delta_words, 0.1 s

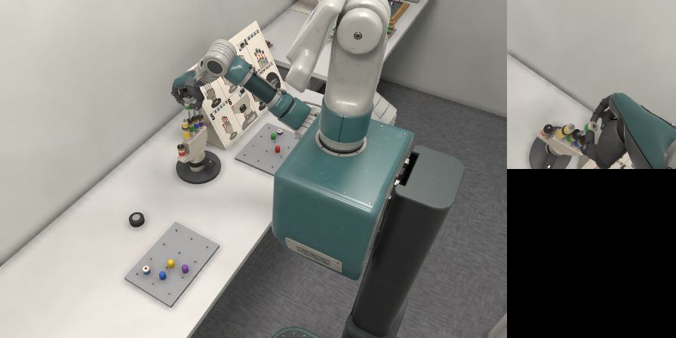R -190 787 1023, -4 100 1, -85 -4 53, 5, tips 18 32 107, 18 60 108, 7 45 62, -10 43 56, -22 41 51. Base. Camera 1809, 0 71 70, 100 0 0

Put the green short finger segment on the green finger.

R down 1 close 5t500503499i501495498m500499501r500500500l500500500 B500500500
